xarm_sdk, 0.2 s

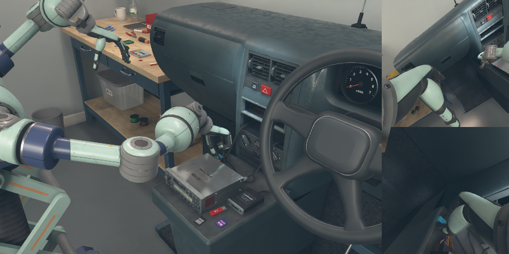R 695 -321 16, 0 -25 -97, 100 3 0, 3, tips 15 34 124, 15 61 126, 7 43 74, -10 40 66. L 452 -36 340, 0 0 -100, -100 0 0, 96, tips 15 12 123, 21 -106 124, 4 -106 125, -13 -107 122. Camera 0 -1102 713, 51 71 -49, 80 -60 -2
right.set_servo_cartesian([694.7, -320.6, 16.0, -179.7, 14.7, 91.5])
right.set_gripper_position(28)
right.move_thumb(14.9, 34.2, 124.2)
right.move_index(15.2, 61.5, 126.3)
right.move_middle(6.6, 43.2, 73.7)
right.move_ring(-10.2, 40.1, 66.2)
left.set_servo_cartesian([452.2, -36.1, 340.1, 180.0, 0.1, -90.0])
left.set_gripper_position(850)
left.move_thumb(15.0, 12.0, 123.1)
left.move_index(21.1, -105.6, 124.2)
left.move_middle(4.0, -106.2, 125.3)
left.move_ring(-12.6, -106.9, 121.5)

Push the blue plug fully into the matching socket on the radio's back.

right.set_servo_cartesian([694.0, -321.1, 14.2, -179.5, 14.7, 91.6])
right.set_gripper_position(0)
right.move_thumb(14.9, 33.2, 124.2)
right.move_index(16.2, 56.5, 125.3)
right.move_middle(6.6, 43.2, 73.9)
right.move_ring(-10.1, 40.7, 66.3)
left.set_servo_cartesian([452.4, -36.3, 340.0, 180.0, 0.1, -90.0])
